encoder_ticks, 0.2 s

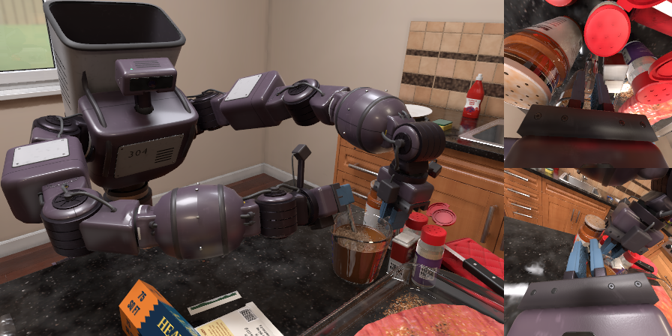R joints 109 38 -65 71 -22 31 -108, 813 140 1064, 8 100 -6, 85 -3 52, 11. L joints 133 41 -112 34 -53 94 92, 891 207 1018, -13 0 -99, 96 -26 -12, 13. Torso joints 109. Camera 1211 -443 1397, -70 60 -38, 65 76 2
3285,2481,1304,2857,1803,2395,814,11,3560,2513,775,2439,1444,3112,3095,13,109

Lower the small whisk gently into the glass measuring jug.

3257,2487,1320,2913,1790,2284,799,8,3559,2510,775,2432,1445,3116,3096,10,109
